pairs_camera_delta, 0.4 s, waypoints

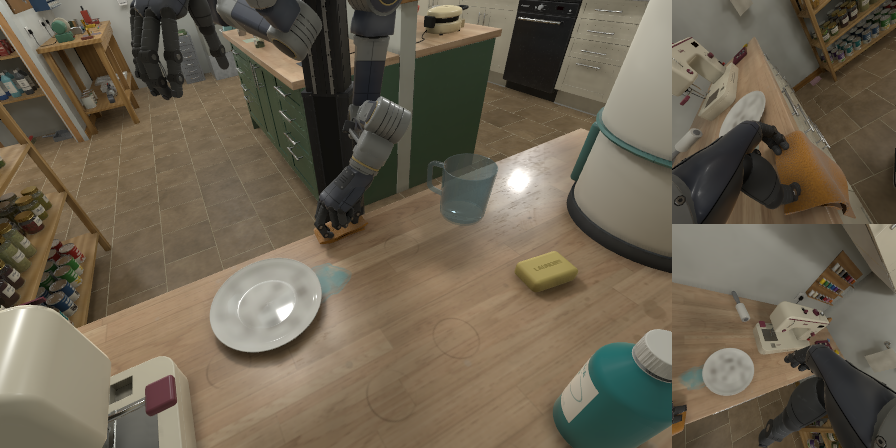R -195 -215 468, 10 75 65, -33 64 -69, 96, tips 15 -12 123, 21 106 124, 4 106 125, -13 107 122, -28 104 102. L 12 1 715, 11 75 65, 87 -39 31, 50, tips 15 -15 124, 23 -79 125, 6 -79 125, -10 -41 66, -22 -39 59. Camera 487, -10 -75 -65

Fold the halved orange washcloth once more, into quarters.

R: position x=+0 y=+0 z=+0 rotation rx=-0.1 ry=+0.0 rz=+0.0 | L: position x=-3 y=-2 z=+7 rotation rx=+0.5 ry=-0.4 rz=+0.1 grip=+1 thumb thumb_x=+1 thumb_y=+0 thumb_z=+0 index index_x=+1 index_y=+0 index_z=+1 middle middle_x=+1 middle_y=-1 middle_z=+0 ring ring_x=+0 ring_y=+0 ring_z=+0 little little_x=+0 little_y=+0 little_z=+0
